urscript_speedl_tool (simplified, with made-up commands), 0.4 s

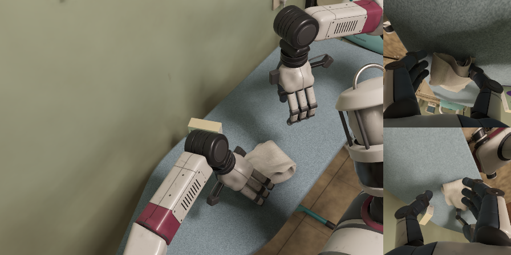R 163 762 696, 2 100 -5, 33 -5 -94, 59, tips 0 -39 145, 23 38 147, 0 38 147, -23 38 147. L 45 888 551, 39 91 14, -71 20 68, 80, tips 0 51 145, 23 -47 146, 0 -46 146, -23 -46 147. Camera 1796, -9 76 65, 99 11 0

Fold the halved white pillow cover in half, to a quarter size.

right: speedl(in_tool([0.000, 0.000, 0.000, 0.00, 0.00, 0.00]), a=5)
right: rq_move(134)
right: set_thumb([0.000, 0.000, 0.000])
right: set_index([0.000, 0.000, 0.000])
right: set_middle([0.000, 0.000, 0.000])
right: set_ring([0.000, 0.000, 0.000])
left: speedl(in_tool([-0.002, 0.026, -0.004, 0.00, 0.00, 0.00]), a=5)
left: rq_move(94)
left: set_thumb([0.000, -0.004, -0.001])
left: set_index([0.000, 0.000, 0.000])
left: set_middle([0.000, 0.000, 0.000])
left: set_ring([0.000, 0.000, 0.000])
